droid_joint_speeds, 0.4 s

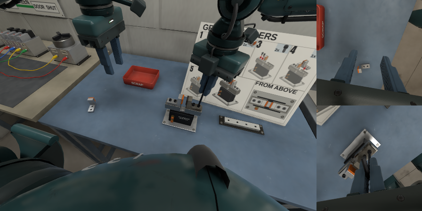R joints 120 19 -105 102 -63 81 109, 400 -28 1030, 0 0 -100, -54 -84 0, 5. L joints 117 57 -90 116 -66 104 -28, 366 231 1084, 0 0 -100, -100 0 0, 42. Torso joints 356. Base. Head 17 50. Camera 103 23 1279, 62 19 -76, 29 -96 0

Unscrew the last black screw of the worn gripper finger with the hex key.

[0.11, -0.03, -0.14, 0.02, 0.08, -0.12, 1.10, 1.00, 0.00, 0.00, 0.00, 0.00, 0.00, 0.00, 0.00, 0.62, 0.000, 0.000, 0.000, 0.000, 0.00, 0.00]
